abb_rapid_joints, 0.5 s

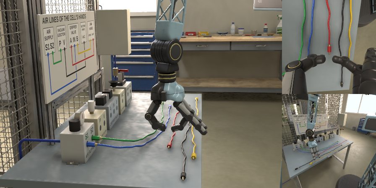R joints -18 68 4 101 -15 12 -122, 622 222 66, -2 1 -100, -91 40 2, 18, tips 0 -22 158, 30 119 162, 0 19 160, -30 125 157. Torso joints 863. Base. Camera 874 1393 493, -13 -96 -24, -99 14 -2
MoveAbsJ [-17.8,68.5,4.2,100.9,-15.3,12.0,-121.8], vmax, fine, tool0;
g_MoveTo 17.9;
Set_thumb [0.0,-21.8,158.0];
Set_index [30.3,118.5,162.4];
Set_middle [0.0,19.4,160.3];
Set_ring [-30.3,124.9,156.8];
Set_torso [863.4];
Set_base [0.0,0.0,0.0];

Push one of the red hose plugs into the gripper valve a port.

MoveAbsJ [-17.7,68.8,4.3,101.6,-16.9,11.4,-123.2], vmax, fine, tool0;
g_MoveTo 17.8;
Set_thumb [0.0,-22.2,157.5];
Set_index [30.3,126.1,155.3];
Set_middle [0.0,20.0,160.1];
Set_ring [-30.3,124.3,157.3];
Set_base [-0.1,0.0,0.0];
